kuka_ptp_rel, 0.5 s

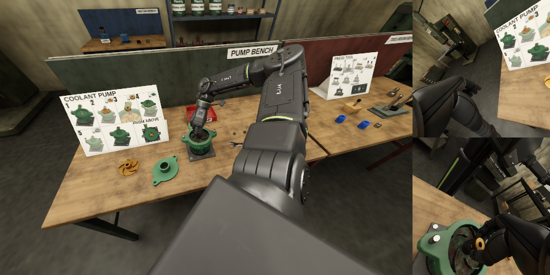R joints -30 106 2 92 -35 70 52, 385 -427 133, 16 5 -99, -33 95 0, 20, tips 14 21 105, 20 54 105, 5 54 105, -8 36 47, -18 35 43. L joints 103 37 -90 105 68 -81 69, 560 103 305, 0 0 -100, -100 0 0, 81, tips 13 10 103, 18 -89 104, 3 -90 105, -11 -90 102, -24 -88 86. Torso joints 749. Base. Head -56 48. Camera 99 -67 598, 38 -56 -74, -83 -57 0

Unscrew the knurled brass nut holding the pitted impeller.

R: PTP_REL {A1 14.93, A2 -1.32, A3 -14.47, A4 4.37, A5 0.05, A6 -8.89, A7 13.59}
R: GRIP(27.1)
R: SET_thumb({thumb_x 0.1, thumb_y -12.9, thumb_z 2.3})
R: SET_index({index_x 0.9, index_y 6.8, index_z -0.1})
R: SET_middle({middle_x 0.0, middle_y 7.1, middle_z 1.2})
R: SET_ring({ring_x 0.1, ring_y -1.4, ring_z 1.4})
L: PTP_REL {A1 0.01, A2 -0.08, A3 -0.01, A4 -0.03, A5 -0.01, A6 -0.04, A7 0.04}
